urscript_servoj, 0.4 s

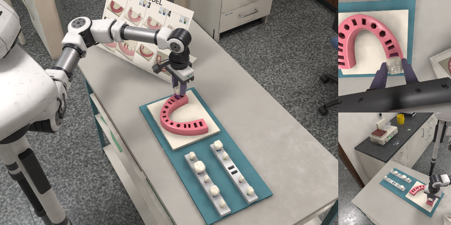R joints -39 95 81 106 83 97 120, 708 -121 97, 0 0 -100, 13 99 0, 34. Torso joints 634. Base. Camera -6 -826 1121, 45 48 -76, 72 -70 -1
servoj([-0.6769, 1.6605, 1.4174, 1.8459, 1.4428, 1.6902, 2.0886])
rq_move(177)
set_torso([0.634])
set_base([0.000, 0.000, 0.0000])

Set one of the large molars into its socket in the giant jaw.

servoj([-0.6804, 1.6467, 1.4348, 1.8563, 1.4604, 1.6767, 2.0847])
rq_move(185)
